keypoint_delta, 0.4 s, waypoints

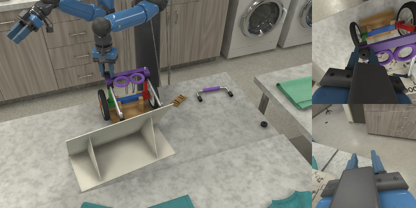R -579 647 1093, -61 42 -67, -74 0 67, 40. L -208 801 1057, 0 100 0, 99 0 -14, 29. Base. Camera 1062, 0 68 73, 100 0 0

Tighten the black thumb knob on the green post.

R500500500 L500500500516501498484501502 B500500500
